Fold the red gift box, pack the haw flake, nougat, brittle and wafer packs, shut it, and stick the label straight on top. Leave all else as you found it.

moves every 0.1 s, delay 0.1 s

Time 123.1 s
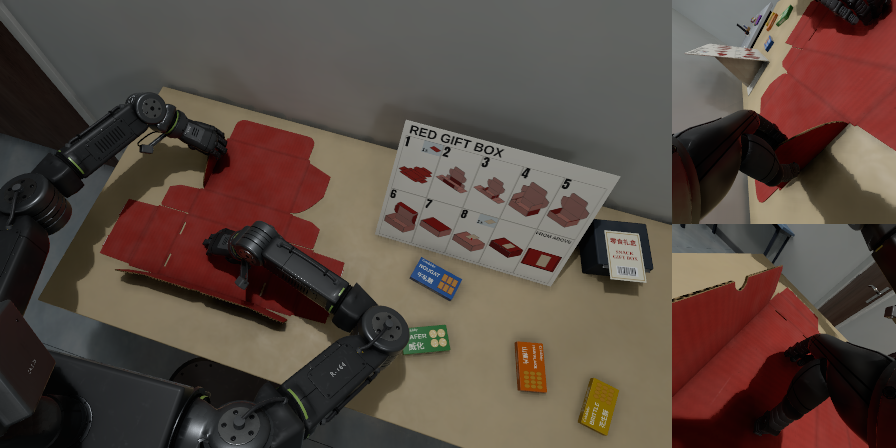C567 R439753333497600501407497536081t513490603i517589604m503590605r490590602l476588586e521713280 L425745399507598520404501530014t513476604i518449605m504448605r489449602l476447592e362692338

Lt500496500i500505500m499504500r500505500l500505500
Li500505500m500505500r500505500l501505500
Rm501490502 Lt500496500i500505500m500505500r500505500l501505500
Lt499496500i500505500m500505500r500504500l500504500
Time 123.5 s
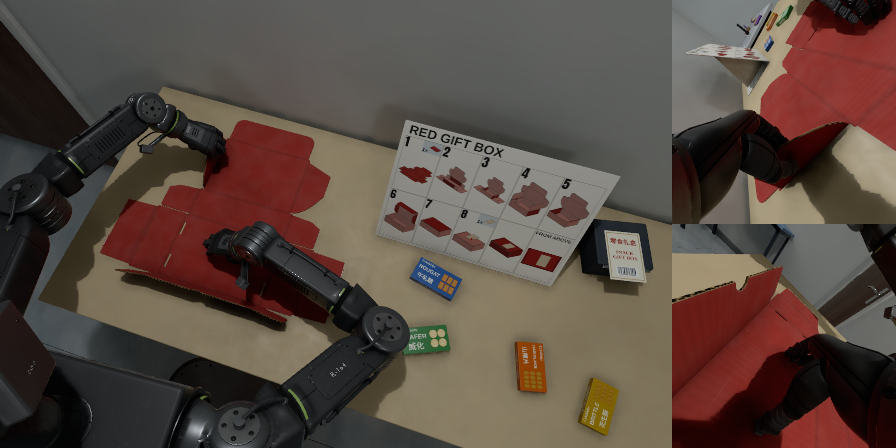C567 R439753333497600502407497536081t513490603i517589604m503590606r490590602l476588586e521713280 L425745399507598520404501530005t513472604i518455606m503454605r489455602l477453592e362692338

Lt499496500m500505500r500503500l500503500
hold
Lt501494498i500504498m500501499r500505500l500505500
Lt502485494i499507497m500502498l500504500
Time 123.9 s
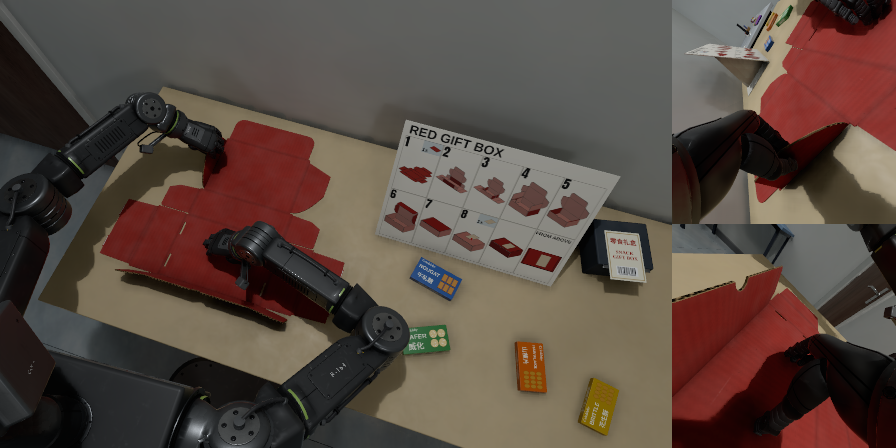C567 R439753333497600502407497536081t513490603i517589604m503590606r490590602l476588586e521713280 L425745399507598520404501530000t513471605i518458605m503457605r489458603l476457592e362692338

Rm501490501 Lt503479490i499510495m501503497r501505498
Li499509496
Lt502478491i499509496m500504499r501504498
Lr501503498
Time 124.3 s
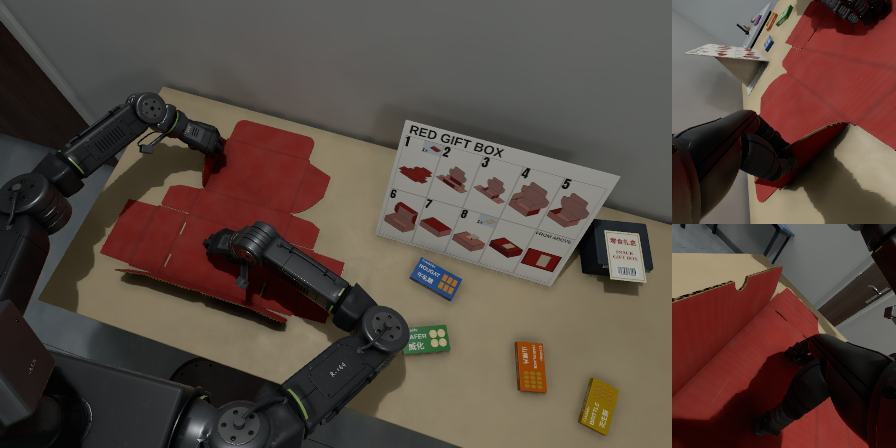C567 R439753333497600501407497536081t513490602i517589604m504590605r490590602l476588586e521713280 L425745400507598520405501530000t513470604i518459605m504458604r489459603l476460592e362692338

Ll501501499
Lr501504498
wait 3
Rt500505501
Rm500491502
hold
hold
Lm501504498l499500500
L500499499
Rm501491503 L499496498502499499500
L499493497505499499500l501501500
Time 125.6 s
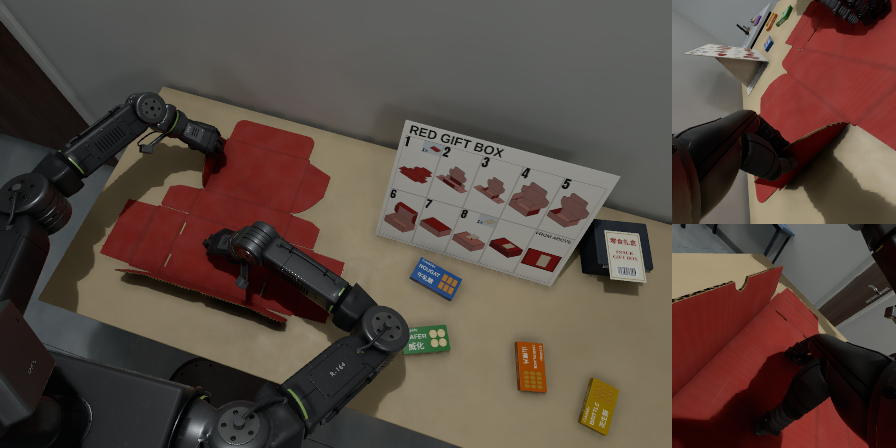C567 R439753333497600501407497536081t513490602i517589604m503590605r490590602l476588586e521713280 L425745399507598520405501530000t513469604i518459605m503459605r489459603l476459592e361692338

L498489496508500498500
L497485494511500497500
L497483492512500496500e467492496
L497481490514500495500
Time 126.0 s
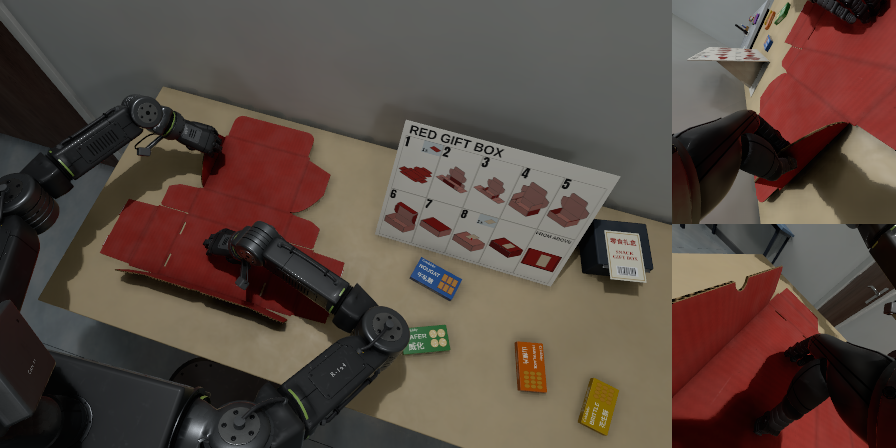C567 R439753333497600502407497536081t513490602i517589604m503590606r490590602l476588586e521713280 L424741398509595530405500530000t513469604i518459605m503459605r489459603l477460592e351691337

Rm501490502 L497480488515500494500
L496478487516500494500
L495478485516500494500
Rm501491501 L494479484516500494500
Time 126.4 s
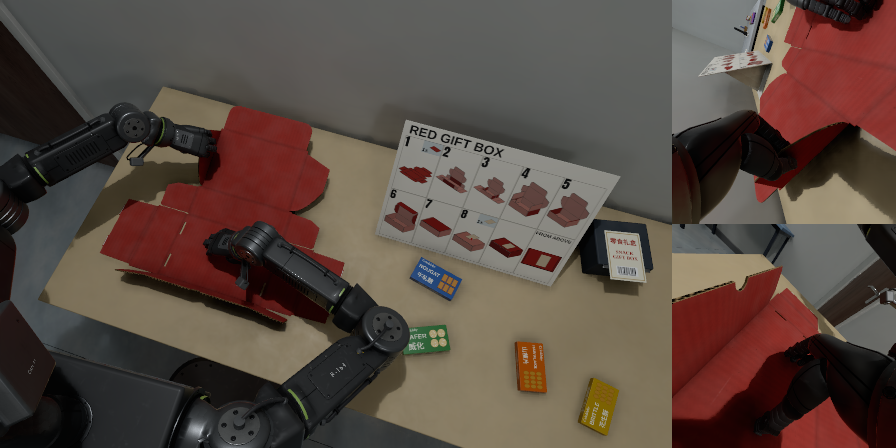C567 R439753333497600502407497536081t513490602i517589604m503590606r490590602l476588586e521713280 L423734395514587546405500530000t513469604i518459605m503459605r489459603l477460592e339688334

L494480484516500494500
L495481484516500494500
L496483483515500495500
L496485484514500495500
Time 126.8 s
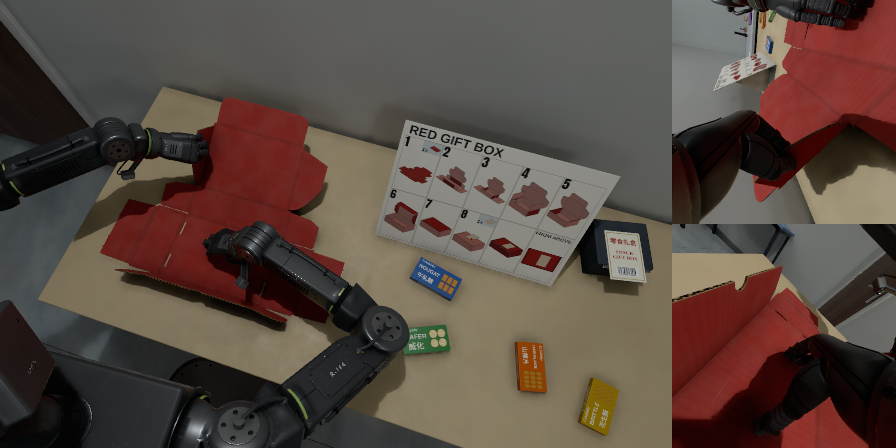C567 R439753333497600501407497536081t513490602i517589604m503590605r490590602l476588586e521713280 L421728390520576562405500530000t514469604i518459605m504459605r489459603l477460592e329686330

L497487486512500496500e484495491
L498490490508500497500
L499493494
L500496497502500499500
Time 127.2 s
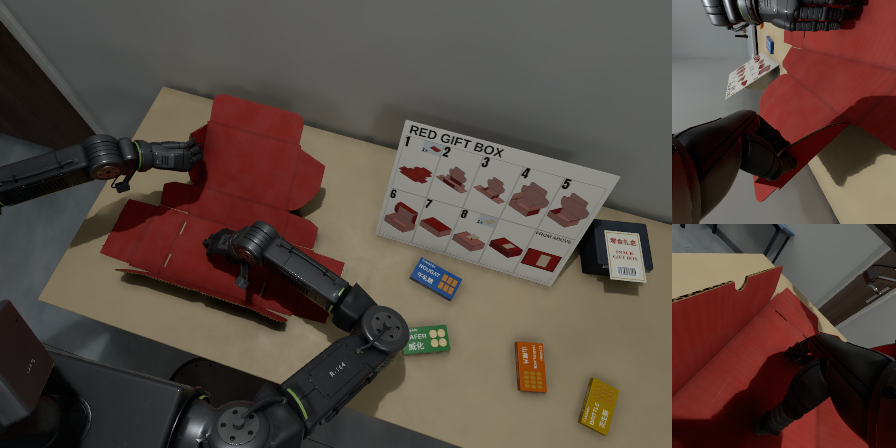C567 R439753333497600501407497536081t513490602i517589604m503589605r490590602l476588586e521712280 L420724386523566571405500530000t514469604i518459605m504459605r489459603l477460592e324685327

hold
Rm500491502
hold
hold
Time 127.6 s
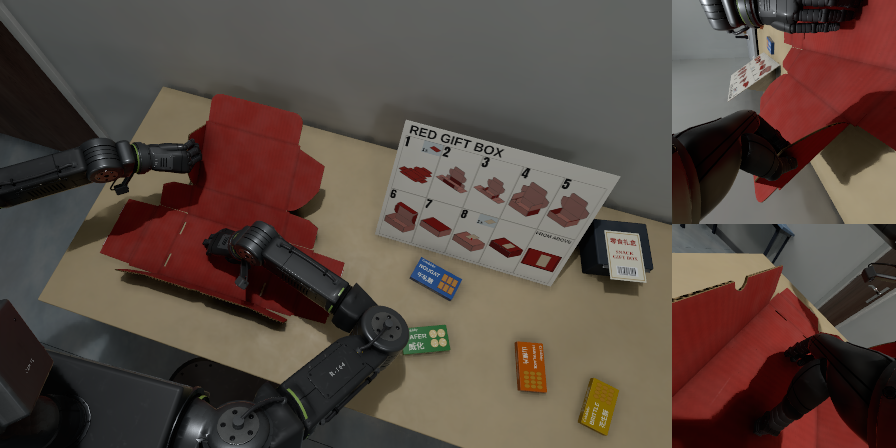C567 R439753333497600502407497536081t513490602i517589604m503589605r490590602l476588586e521712280 L420723385523565572405500530000t514469604i518459605m503459605r489459602l477460592e324685327

Lm500505497r501505497l499501500
hold
Rt501505501
Rm501491503
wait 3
Rm501492502
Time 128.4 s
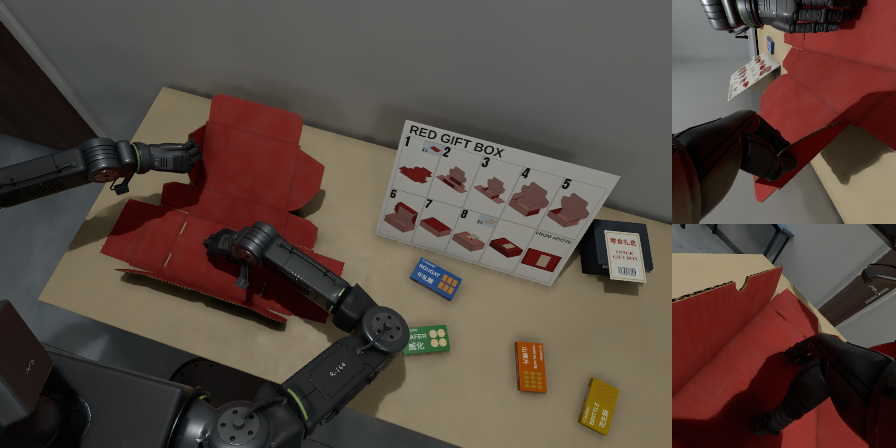C567 R439753333497600502407497536081t513490602i517589604m503589606r490590602l476588586e521712280 L420723385523565572405500530000t514469604i518459605m503459604r489460602l477460592e324685327

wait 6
Rm501492501
Lt500479491i498509496l498500500
hold
hold
hold
Li501508497l501502499
hold
hold
hold
